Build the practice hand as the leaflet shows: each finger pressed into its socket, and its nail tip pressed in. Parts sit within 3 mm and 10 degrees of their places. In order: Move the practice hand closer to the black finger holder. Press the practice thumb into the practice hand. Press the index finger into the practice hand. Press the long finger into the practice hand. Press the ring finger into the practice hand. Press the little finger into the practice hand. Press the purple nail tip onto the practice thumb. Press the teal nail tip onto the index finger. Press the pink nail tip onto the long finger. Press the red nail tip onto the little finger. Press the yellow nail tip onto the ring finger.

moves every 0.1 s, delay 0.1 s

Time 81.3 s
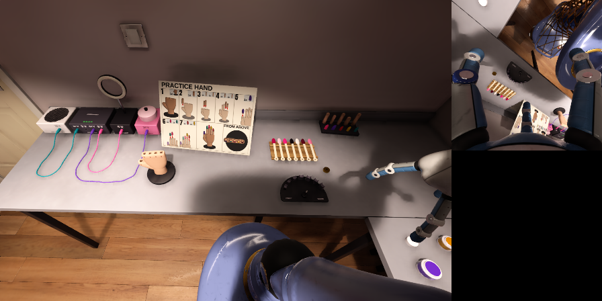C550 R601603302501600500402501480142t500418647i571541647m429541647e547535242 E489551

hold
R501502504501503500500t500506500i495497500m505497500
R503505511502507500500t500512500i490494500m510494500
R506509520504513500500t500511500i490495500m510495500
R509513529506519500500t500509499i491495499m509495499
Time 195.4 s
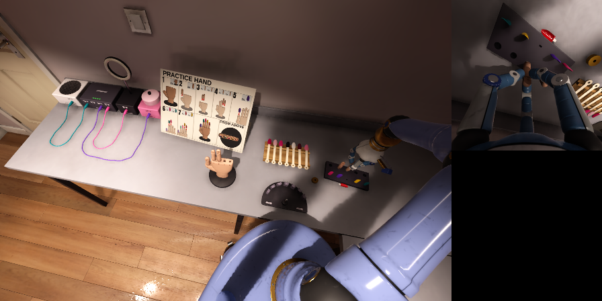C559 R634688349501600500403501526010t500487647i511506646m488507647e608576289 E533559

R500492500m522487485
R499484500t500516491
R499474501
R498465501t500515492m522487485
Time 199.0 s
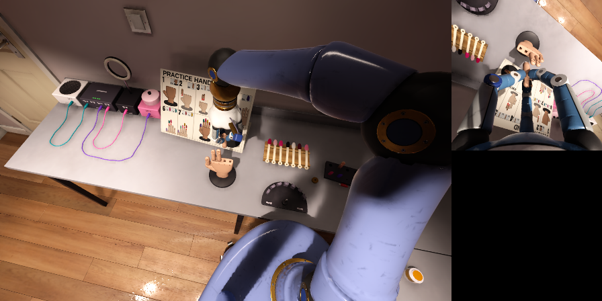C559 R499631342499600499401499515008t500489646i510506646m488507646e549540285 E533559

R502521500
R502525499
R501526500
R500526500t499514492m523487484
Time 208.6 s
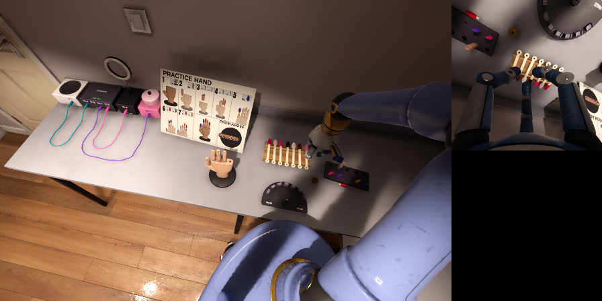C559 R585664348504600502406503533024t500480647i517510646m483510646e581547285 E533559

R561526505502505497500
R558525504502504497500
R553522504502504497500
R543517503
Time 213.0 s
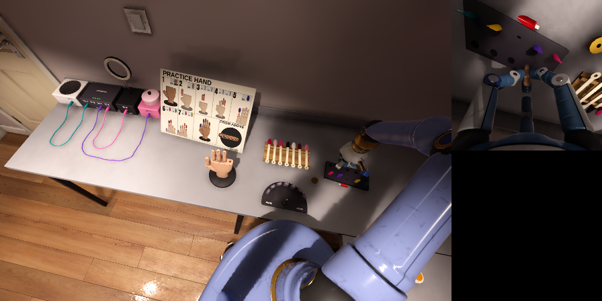C559 R624692352510599505409507542009t500488646i511506646m489506647e601572294 E533559

hold
Rt500509496i489494494m512493493
Rt500515492i482490488m519489487
R500496500t500516491i480489486m521488485
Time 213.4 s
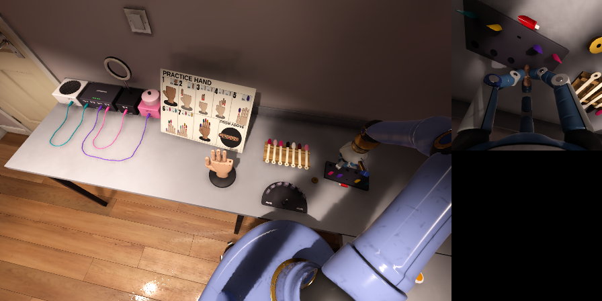C559 R624692352510599505409507542008t500489646i511506646m489506646e601572294 E533559

R500489500i480490487
R500479500
R501469500
R493463500
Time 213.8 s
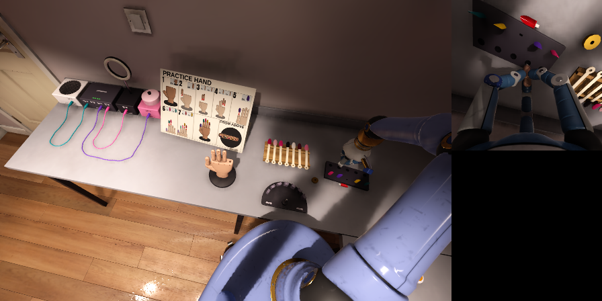C559 R625683352510599505409507542007t500490646i510505645m489506646e600567291 E533559

R476461498499498501500
R459464497499497501500
R448469496499496502500
R443471496498496502500
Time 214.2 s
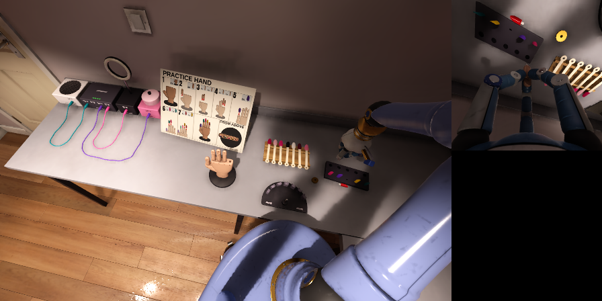C559 R612669351509599505408507539007t500490646i510505645m489506646e593557287 E533559

R441471496498496502500
R440471496499495502500
R440471496499495503500i480492487m521487485
R440471495498496503500
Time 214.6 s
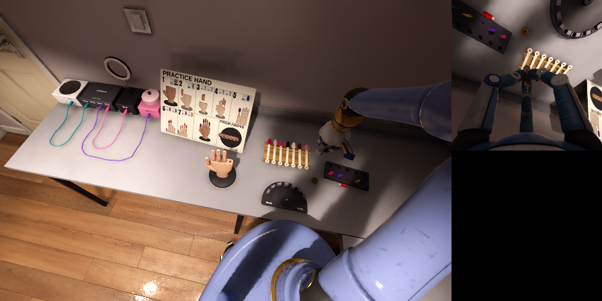C559 R586656349507600505406505532007t500490646i510505645m489506646e581545282 E533559

R440470495498496502500
R440470496499496502500
R440471497499495503500
R440472497498495503500e484494495
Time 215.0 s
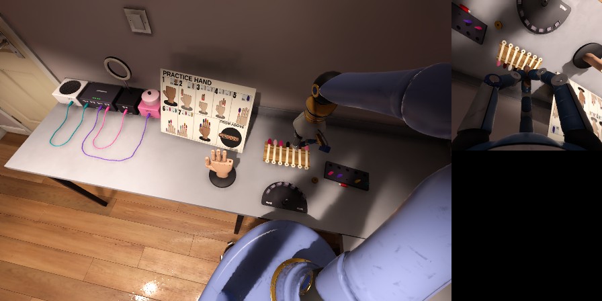C559 R560643346505600504404504526007t500490646i510506645m489505646e569538276 E533559

R441473498498496503500
R440476498499496503500
R438482496499495502500
R440491496499495502500i481492488m522489485
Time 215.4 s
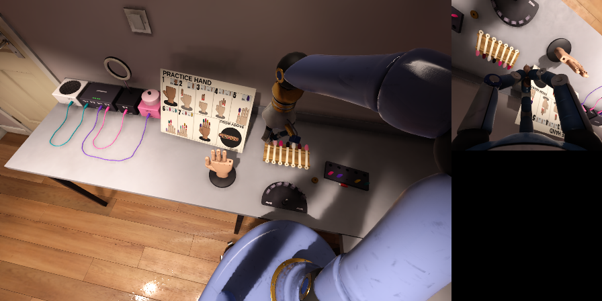C559 R533632345502600502402501520007t500490646i510506645m489505646e561535274 E533559

R445500497499496503500
R453506497499497503500
R464510497500497502500
R475509498
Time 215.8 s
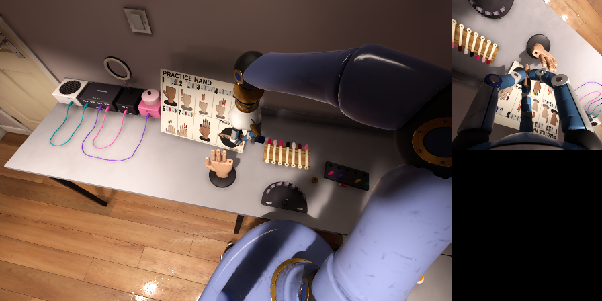C559 R511632343499600501401499514007t500490645i510506645m489506646e555537280 E533559

R485506498500499501500
R493504499
R498502500
hold
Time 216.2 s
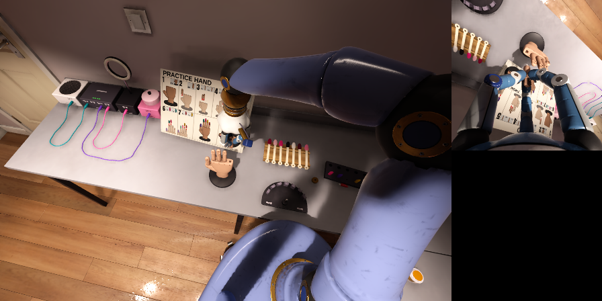C559 R505635342498600501401498513007t500490645i510506645m489506646e552539283 E533559

hold
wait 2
R499506499500496500500
R499513498500493500500t499514493m523489485
R499520499500494501500
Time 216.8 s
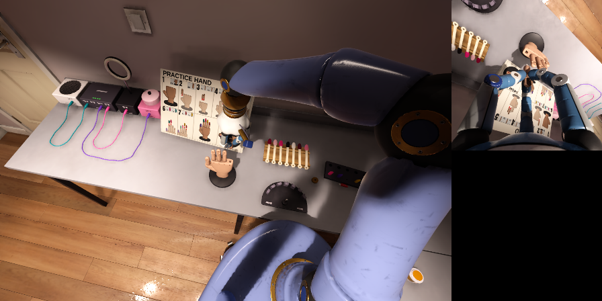C559 R504637342498600501400498509006t500490645i510506645m489506646e552539284 E533559

R500525499
R500527499
R500526499
R500525499
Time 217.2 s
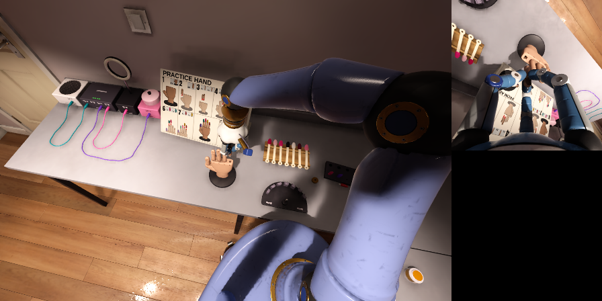C559 R504648342497600501400497505006t500490646i510506645m489506646e553542289 E533559

R500522499501500500500
R500515500
R500509500
R500505500
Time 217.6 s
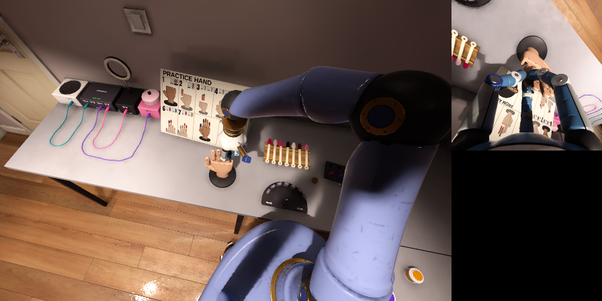C559 R504657341497600501400497505006t500491646i510506645m489506646e552546293 E533559

R500501500t499513492i480493488m523489484
hold
hold
hold
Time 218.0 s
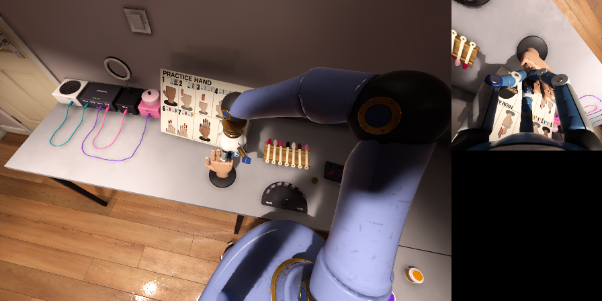C559 R504657341497600501400497505006t500491645i509506645m489506646e551546293 E533559

R501500501500500499500
R501501502t499513493m524489484
R501501501500499499500
Rt499512493
